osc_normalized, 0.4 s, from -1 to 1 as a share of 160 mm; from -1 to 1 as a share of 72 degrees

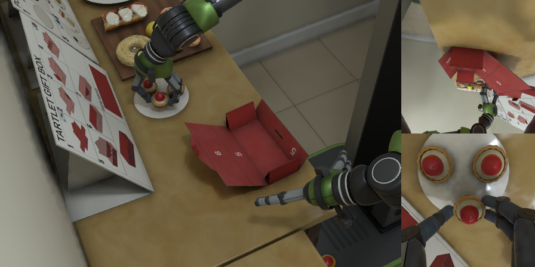R 484 -230 43, 0 0 -100, -88 48 0, 39, tips 0 -28 145, 12 27 146, -12 28 146. L 327 163 90, -2 -72 -70, 100 1 -4, 126, tips 0 103 127, 12 -102 129, -12 -101 129. Base. Camera 723 640 1014, -23 -58 -78, -90 44 -7

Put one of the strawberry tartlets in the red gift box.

[0.001, 0.002, 0.081, 0.000, 0.000, 0.000, 0.62, 0.000, 0.000, 0.000, 0.000, 0.000, 0.000, 0.000, 0.000, 0.000, 0.000, 0.000, 0.000, 0.000, 0.000, 0.000, -1.00, 0.000, 0.000, 0.000, 0.000, 0.000, 0.000, 0.000, 0.000, 0.000, 0.000, 0.000, 0.000]
